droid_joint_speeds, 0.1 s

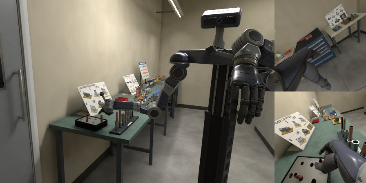R joints 55 32 -17 63 -51 -81 147, 323 -719 122, 21 -77 -61, -97 -26 0, 16, tips 15 25 124, 15 70 126, 6 43 74, -10 41 66, -21 39 59. L joints 57 95 -62 105 63 -98 69, 517 268 416, 13 -4 -99, -89 -45 -9, 96, tips 15 12 123, 21 -106 124, 4 -106 125, -13 -107 122, -28 -104 102. Torso joints 666. Base. Camera 1027 432 561, -67 -72 -20, -73 68 3

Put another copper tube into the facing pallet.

[0.00, 0.00, 0.00, 0.00, 0.00, 0.00, 0.00, 0.83, 0.000, 0.000, 0.000, 0.000, 0.000, 0.000, 0.000, 0.000, 0.000, 0.000, 0.000, 0.000, 0.000, 0.000, 0.000, 0.00, 0.00, 0.00, 0.00, 0.00, 0.00, 0.00, 0.00, 0.000, 0.000, 0.000, 0.000, 0.000, 0.000, 0.000, 0.000, 0.000, 0.000, 0.000, 0.000, 0.000, 0.000, 0.000, 0.000, 0.000, 0.000, 0.00]
